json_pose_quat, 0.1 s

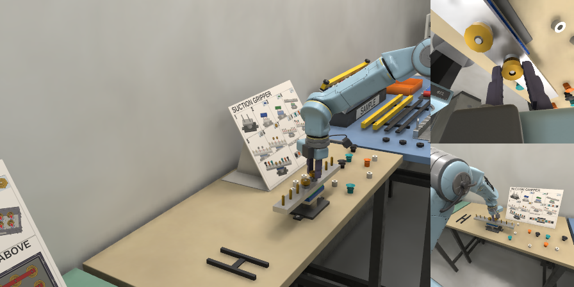R 608 -34 109, 0 0 -100, 88 -48 0, 26. Base. Camera 28 1241 715, 56 -76 -34, -81 -58 -5
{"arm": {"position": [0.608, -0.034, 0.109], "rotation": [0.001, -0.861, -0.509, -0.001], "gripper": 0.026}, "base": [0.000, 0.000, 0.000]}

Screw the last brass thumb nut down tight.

{"arm": {"position": [0.613, -0.029, 0.109], "rotation": [0.001, -0.954, -0.298, -0.001], "gripper": 0.000}}
